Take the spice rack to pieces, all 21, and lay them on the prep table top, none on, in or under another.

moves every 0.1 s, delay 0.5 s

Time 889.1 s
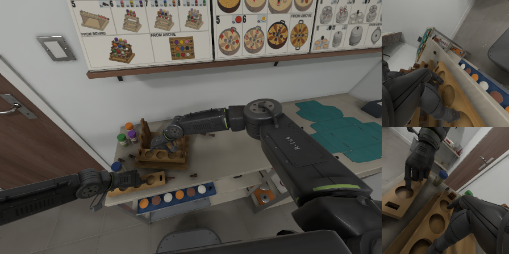C547 R462636330500600500400500505061t513489603i513589604m506536562r492534555l482533550e552562311 L439648297495596529402501479042t513497605i512421606m505462553r492465547l482465543e373565239

R501500499
hold
hold
hold
R502499499
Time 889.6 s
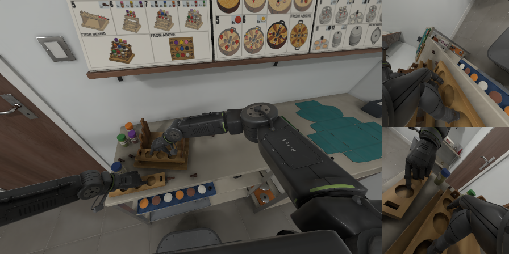C547 R461639330500600500400500505061t513489603i513589604m506536562r492534555l482533550e550565311 L439650297494596529402501479042t512497605i512421606m505462553r492465547l482465543e373566240

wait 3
R501500498t500501500i500499500 L502500499t500480499i501521500r500499499
R502501498t500507501i500493501 L502502498t500492500i501509501
Rt500512501i500489501 Lt500501500i500499500r500501500
R502501498i500493501 L502499499r500501501
Rt500510501i500491501r500500499l500500499 L501488499t501501500i500498500
Rt500517501i501482501m500500498r500500497l501500498 L501476501500499500500t501501500i500498500
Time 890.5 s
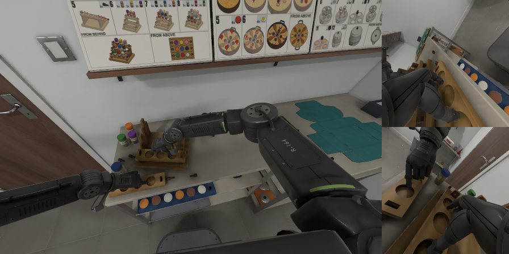C547 R462639330500600500400500505060t513490603i513589604m506536562r492534555l482533550e550565311 L439650297494596529402501479042t512497605i512421606m505462553r492465547l482465543e373566240

R501499499t501525500i502474500m500500497 L501470507498493498500t500504500i500496499
R501497499l501500498 L502473514497488496500t500510499i500494499m500501504r500500503l500501503
R501493499t501525499i501476499m500500497r500500498l501500498 L502482513497488496500t500510499i500494499m500500505r500501503l501502503
R501487499m500500497r500500498 Lm500500505l500501505
R502480498r500500498l500500498 Lm500500505r500501505l500500503
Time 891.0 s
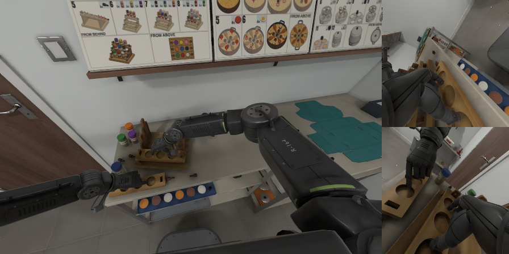C547 R462639330500600500400500505046t513500604i513579605m506536562r492534555l482533550e550565311 L439648297494596529402501478046t512500604i512418605m505462553r492465548l482465543e373566240

R502473498m500500497r500500498l500500498 L501498500m500501504l500500502
R502468498 Ll500500501
R504465499m500500498r500500498l500500498e507477502 Lm500500502l500500501
R522469499500499500500 Lr500500501l500500501
R542474499500497500500m500501498r500501498l500501499 Ll501500502
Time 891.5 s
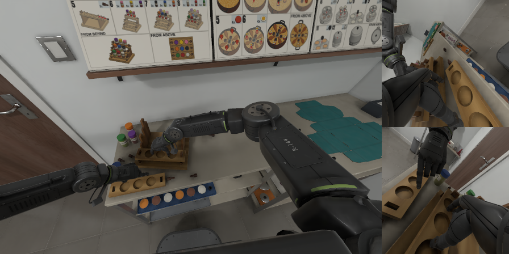C547 R462637329500600500400500505043t513501605i513577606m506536557r492534551l483533547e551564311 L439640301495597525406503467060t512510603i512413604m505463558r492466551l482467547e372563238

R562481499500496500500
R571486500500495500500e565494487 L502498500499499500500
R573491499499495500500 L503492506498493498500
R571495498499495499500r499501499l500501499 L503484514496487496500
R569499498499496499500 L502478521495482495500
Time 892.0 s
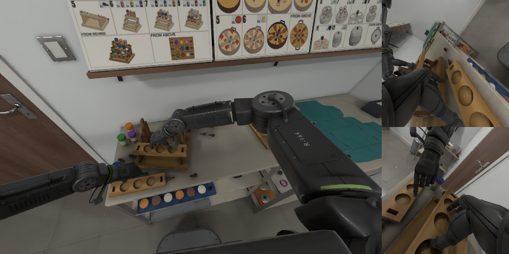C547 R466625329500600500400500505043t513501605i513577606m506536554r492534549l482533544e555556312 L439640301495597525406504467060t512511603i512413604m505463562r492466555l482467549e373563238

R569504498499496499500e552507473 L502475525495480494500
R570509498499496500500e549509470 L503475526495479494500
R571513497499495500500e547509467 L504475525495479493500
R570518497500495500500e540511468 L504476524495479493500
R569522497500495499500e536510468 L503476523495479493500
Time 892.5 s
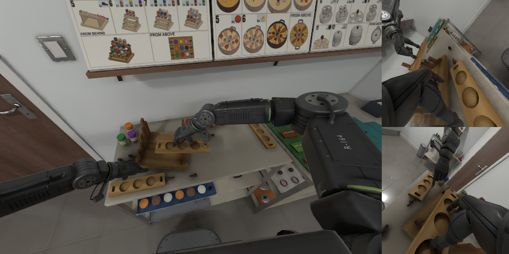C547 R493619329499600501400499498043t513502605i512577606m506537553r492535547l482534543e580553307 L439637304495597522409505458060t512511603i512413604m505463563r492466556l482467550e372563239

R569523498500495499500e531510469 L502475524495479493500e504496515
R568522498500496499500e527509470 L501475526495479493500
R568520499499496500500e523508472 L500473529494479494500
R568519499500496499500e520505474 L500471532494479494500
R569520500500496499500 L498471535495479494500
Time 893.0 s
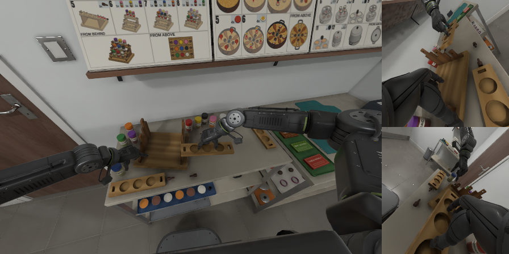C547 R521624329499600501400499492043t513502605i512577606m506537553r491535547l482535543e600557294 L440627314499599513426508433060t512511603i512413604m505463563r492466556l482467550e373563243

R570521500500496499500 L496472539495479493500
R571522499500496499500 L494475542495479493500
R571522498500495500500 L494477546495480493500
R566524498500495499500 L494477551495481494500
R559526498500496499500 L493478557496482495500
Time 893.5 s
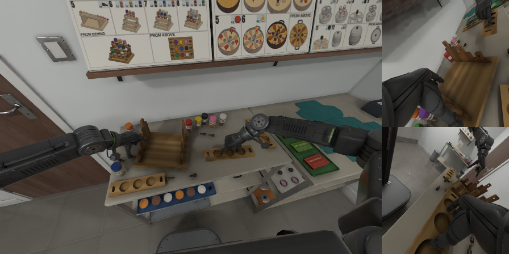C547 R549633329499600500401499486043t513502605i512577606m506537553r491535547l482535543e612560281 L440616326506600505451507413060t512511603i512413604m505463563r492466556l482467550e375561250

R540526499e495509506 L493484556496483495500
R521522500 L493492551497485496500
R507514500 L494498534498489497500
L496500517
hold
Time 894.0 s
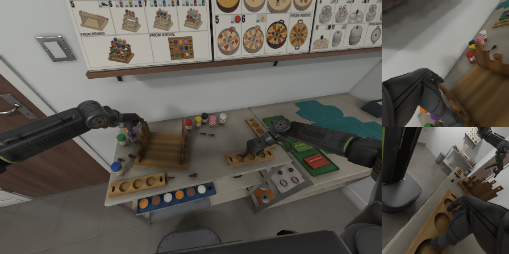C547 R577643329499600500402499480042t513502605i512577606m506537553r491535547l482535543e617563274 L438606345515599500478503402060t512511603i512413604m505463563r492466556l482467550e380560261

hold
R500501499
hold
hold
hold
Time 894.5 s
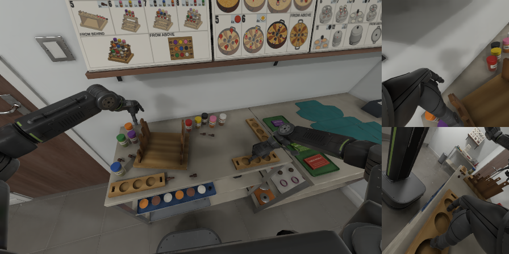C547 R585650329500600500402500479043t513502605i512577606m506537553r491535547l482535543e615566275 L437603361520598498495499400060t512511603i512413604m505463563r492466556l482467550e388559273

hold
L499499499
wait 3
Rt500518500i501482500
R500500500t500506500i500494500
Rt500499500i500501500
R500497500t500499500i500501500
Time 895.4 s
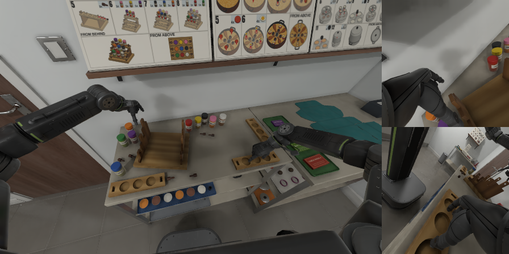C547 R585650329500600500402500479043t513502605i512577606m506537553r491535547l482535543e615566275 L436603362520598499495500400060t512511603i512413604m505463563r492466556l482467550e388560273

R501486499t500498500i500501500
R499475500500501500500t500498500i500501500
R486471504499508501500t500494500i500505500m500500501r500500501l500500501 L499499499
R471474509498515502500t500492499i501508499m500499505r500498503l501498502
R459478514498521502500t500493499i501507499m500499507r500499505l500498504
R454480516498523502500t500496499m500499506l500499503
R453479515498524502500m500500505r500500502l500500502e498493505
R453479514498525503500r500500502l500500501e497492507
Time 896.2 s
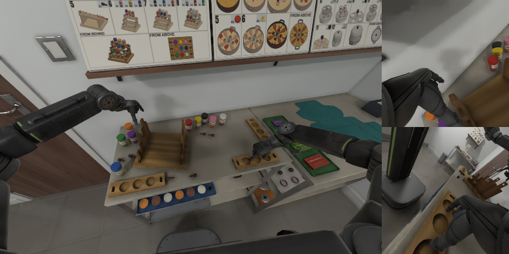C547 R585647329500600500402500479047t513499605i512580605m506537553r491535547l482535543e616565274 L436603361520598499495500400060t512511603i512413604m505463563r492466556l482467550e388560273

R454480513498525503500t500499500l500500501e496492508
R454481513498525503500r500500502l500500501e494493511
R456481513498525503500r500500502l501500501e494492511
R457480514498525503500l501500501e492490514 Le501499501
R457479513498524503500r500500502l500500501e490487516
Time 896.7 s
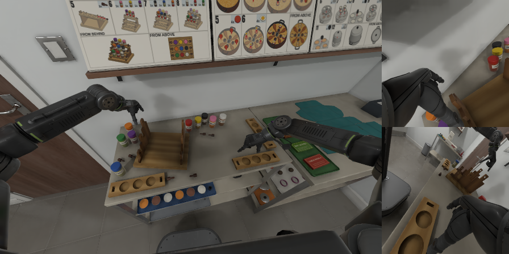C547 R571637334498600498400498506059t513490604i513589604m506536560r491534552l482533547e617562274 L436603362520598499495500400060t512511603i512413604m505463563r492466556l482467550e388560273

R456478512498524503500l500500501e486484521
R455478512498524503500l500500501
R455477513498525502500
R455477513498525502500
R455478513498525502500
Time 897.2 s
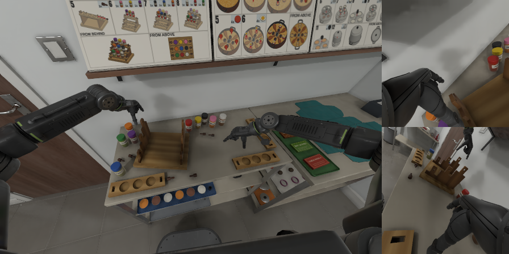C547 R552629340494600495409496541060t513490603i513589604m506536562r491534554l482533548e615558278 L436603362520598499495500400060t512511603i512413604m505463563r492466556l482467550e388559273

R455478513498525503500
R454477514499525503500
R455477514499525503500
R456478513499525502500
R457479512498525502500
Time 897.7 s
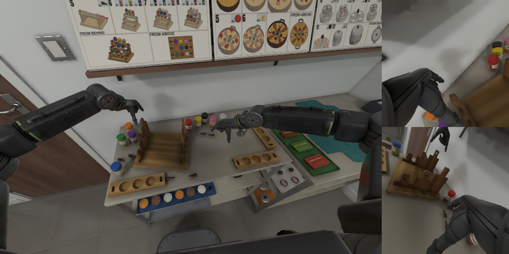C547 R534620346489599495428496569061t513489603i513589604m506536562r491534556l482533549e608550287 L436603362520598499495500400060t512511603i512413604m505463563r492466556l482467550e388559273

R457480512498525503500
R457480512498525503500e454494524
R457482512498525502500
R457487511498524502500
R459493510499523502500
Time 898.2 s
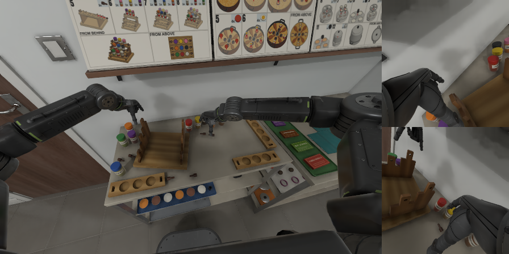C547 R515611352485599497456496590061t513489603i513589604m506536562r491534556l482533550e596548297 L436603362520598499495500400060t512511603i512413604m505463563r492466556l482467550e388559273

R471497506500516502500
R485499503500509501500
hold
hold
hold
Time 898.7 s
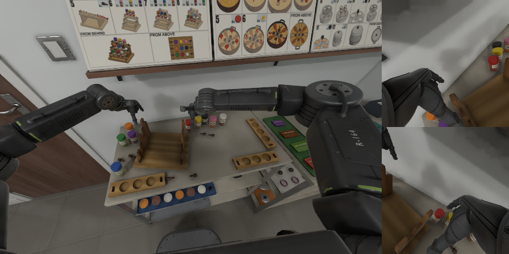C547 R497604358481598499491499600061t513489603i513589604m506536562r491534556l482533550e577546307 L436603362520598499495500400060t512511603i512413604m505463563r492466556l482467550e388559273

hold
R501507499t500505501i500490501 L500508500t500495501i500506501
R502514499t500511501i500484501 L500515502t500489501i500511501
R501518499t500512501i500485501 L501520502t500488501i500512500
R501517500t500513500i500487500e497508501 L502520502t500487500
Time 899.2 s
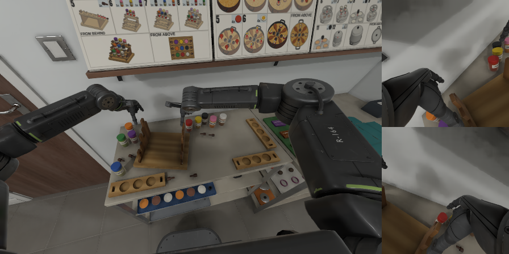C547 R490604360480598501505500600061t513489603i513589604m506536562r491534556l482533550e568546310 L436603361520598499495500400060t512511603i512413604m505463563r492466556l482467550e389559273

R500516499t499512500i499487500e496506501 L502517501t500488500i500507499
R501513498t500512500i500488500 L502515499t500488500i500511500
R501510498t500512500i500488500 L501511499t500488500i500513500
R501507498t500510500i500488500 L501507499t500490500i500512500
Rt500509500i500495500 Lt500492500i500512500
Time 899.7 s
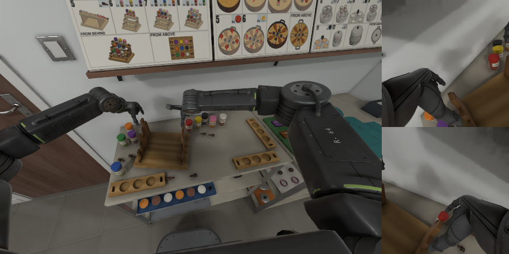C547 R490607360480598501505500600044t513499605i513574605m506536562r491534556l482533550e568549310 L436607362520598499495500400044t512501604i512424606m505463563r492466556l482467550e389561273

Rt500510500i500499500 Lt500491500i500510500
Rt500501500i500497499 Lt500491500i500505500
Rt500503499i501491498m500500499r500500499 Lt500499499i500503499
Rt501508497i502485495m500500497r500500497l501500498 Lt501494498i502509497m500500498r500500498l500500499
Rt501512496i503483494 Lt502489496i503515494m500500497l500500498
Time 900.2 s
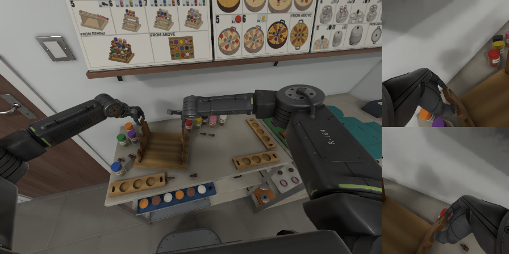C547 R490613360480598501505500600017t513516605i513556605m506536562r491534556l482533550e567551310 L436613363520598499495500400019t512484605i512439605m506463563r492466556l482467550e390563274

Rt501513496m500500497 Lt502486496i503515495r500500497
R500496498t501515496i503484495m500500497r500500498l500500498 L500496498t501485496i502515495m500500497l500500498
R500481497496500500500t501514496r500500498 L500485499496500500500m500500497r500500498l501500498
R501466497493500500500m500500497r500500498l500500498 L500475499493500501500r500500498e507485511
R508467500493499500500t501515496r500500498l501501498 L501474499493500501500m500500497r500500498l500500498
